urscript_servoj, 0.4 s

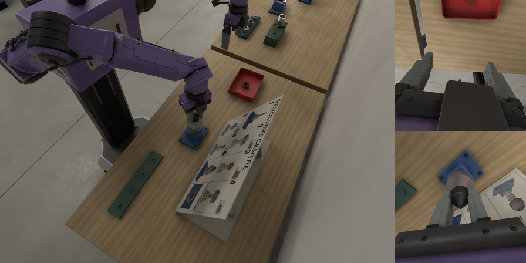R joints 131 -4 41 80 -12 -73 92, 515 11 137, 0 0 -100, 40 92 0, 29. L joints 170 11 -16 114 7 -63 5, 428 377 197, 0 0 -100, 0 -100 0, 94. Torso joints 753. Base. Camera 789 -373 809, -29 43 -85, 80 60 3
servoj([2.2924, -0.0645, 0.7196, 1.4041, -0.2018, -1.2667, 1.6066]) # right
rq_move(175) # right
servoj([2.9602, 0.1998, -0.2820, 1.9813, 0.1267, -1.0933, 0.0828]) # left
rq_move(0) # left
set_torso([0.753])
set_base([0.000, 0.000, 0.0000])

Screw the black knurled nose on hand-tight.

servoj([2.3768, -0.1728, 0.5834, 1.4048, 0.0007, -1.1991, 2.1920]) # right
rq_move(255) # right
set_base([0.000, 0.000, -0.0001])
